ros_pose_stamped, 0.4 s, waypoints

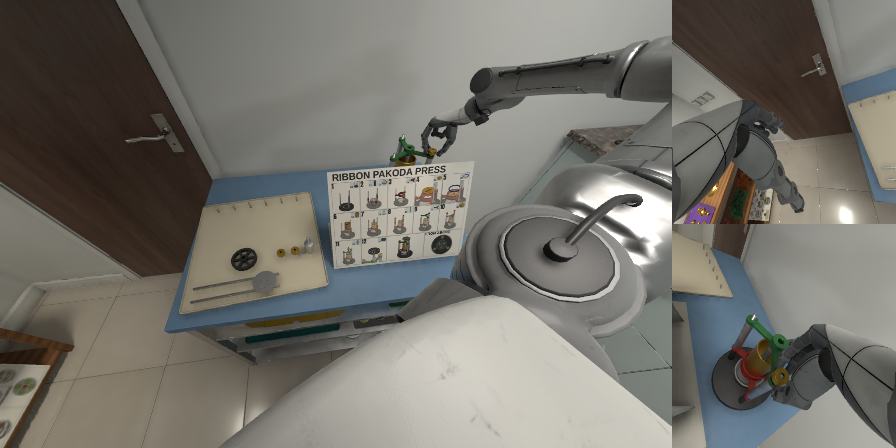R 474 -692 222, 0 -1 -100, 98 22 0, 25, tips 15 30 134, 26 71 136, 7 71 135, -11 43 71. L 583 313 465, 0 0 -100, -100 0 0, 104, tips 9 10 133, 25 -112 135, 7 -113 135, -11 -113 131. Base. Head -35 50. Camera 117 -45 641, 52 -36 -77, -57 -82 0
right_pose: {position: {x: 0.4740, y: -0.6923, z: 0.2224}, orientation: {x: 0.625, y: 0.781, z: -0.003, w: 0.006}}
right_gripper: {position: 0.0251}
right_thumb: {thumb_x: 0.0152, thumb_y: 0.0298, thumb_z: 0.1340}
right_index: {index_x: 0.0259, index_y: 0.0712, index_z: 0.1356}
right_middle: {middle_x: 0.0070, middle_y: 0.0710, middle_z: 0.1354}
right_ring: {ring_x: -0.0108, ring_y: 0.0431, ring_z: 0.0712}
left_pose: {position: {x: 0.5826, y: 0.3126, z: 0.4651}, orientation: {x: 0.707, y: -0.707, z: -0.001, w: 0.001}}
left_gripper: {position: 0.1037}
left_thumb: {thumb_x: 0.0088, thumb_y: 0.0099, thumb_z: 0.1331}
left_index: {index_x: 0.0249, index_y: -0.1125, index_z: 0.1348}
left_middle: {middle_x: 0.0065, middle_y: -0.1126, middle_z: 0.1353}
left_ring: {ring_x: -0.0113, ring_y: -0.1132, ring_z: 0.1313}
base: {forward: 0.0000, left: 0.0000, turn_left: 0.000}
head: {pan: -0.611, tilt: 0.879}

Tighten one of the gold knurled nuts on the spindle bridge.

right_pose: {position: {x: 0.4749, y: -0.6925, z: 0.2229}, orientation: {x: 0.305, y: 0.952, z: -0.004, w: 0.002}}
right_gripper: {position: 0.0198}
right_thumb: {thumb_x: 0.0163, thumb_y: 0.0337, thumb_z: 0.1340}
right_index: {index_x: 0.0259, index_y: 0.0707, index_z: 0.1356}
right_middle: {middle_x: 0.0070, middle_y: 0.0695, middle_z: 0.1347}
right_ring: {ring_x: -0.0108, ring_y: 0.0431, ring_z: 0.0713}
left_pose: {position: {x: 0.5829, y: 0.3125, z: 0.4650}, orientation: {x: 0.707, y: -0.707, z: -0.002, w: 0.001}}
base: {forward: 0.0001, left: 0.0000, turn_left: 0.000}
head: {pan: -0.609, tilt: 0.879}
